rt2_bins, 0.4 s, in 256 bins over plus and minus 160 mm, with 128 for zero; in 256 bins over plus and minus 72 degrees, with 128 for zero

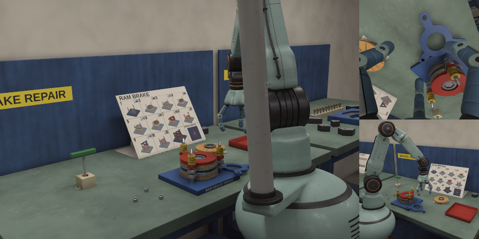R 284 -243 162, 1 0 -100, -25 97 0, 88, tips 0 -52 147, 45 26 147, -45 26 147. Base. Camera -452 895 491, 66 -72 -21, -74 -67 -3

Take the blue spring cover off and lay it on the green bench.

0 126 132 118 130 128 128 79 128 122 128 134 131 128 122 131 128 128 128 128
